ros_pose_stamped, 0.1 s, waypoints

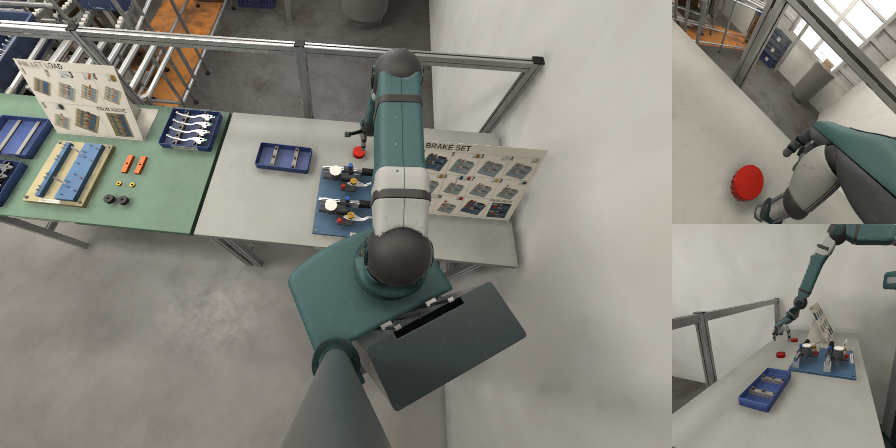R 615 -268 105, -2 1 -100, 89 -46 -3, 47, tips 15 4 125, 15 90 125, 6 43 74. Base. Head -25 68. Camera -8 148 1002, 34 -16 -93, -42 -91 0
pose: {position: {x: 0.6145, y: -0.2680, z: 0.1055}, orientation: {x: -0.854, y: -0.519, z: 0.005, w: 0.012}}
gripper: {position: 0.0473}
thumb: {thumb_x: 0.0154, thumb_y: 0.0043, thumb_z: 0.1248}
index: {index_x: 0.0154, index_y: 0.0898, index_z: 0.1254}
middle: {middle_x: 0.0063, middle_y: 0.0434, middle_z: 0.0738}
base: {forward: 0.0000, left: 0.0000, turn_left: 0.000}
head: {pan: -0.437, tilt: 1.188}

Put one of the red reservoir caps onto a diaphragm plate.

pose: {position: {x: 0.6184, y: -0.2762, z: 0.0729}, orientation: {x: -0.856, y: -0.516, z: -0.001, w: 0.003}}
thumb: {thumb_x: 0.0153, thumb_y: 0.0044, thumb_z: 0.1248}
index: {index_x: 0.0155, index_y: 0.0900, index_z: 0.1254}
middle: {middle_x: 0.0063, middle_y: 0.0434, middle_z: 0.0739}
base: {forward: -0.0012, left: 0.0000, turn_left: -0.001}
head: {pan: -0.434, tilt: 1.183}
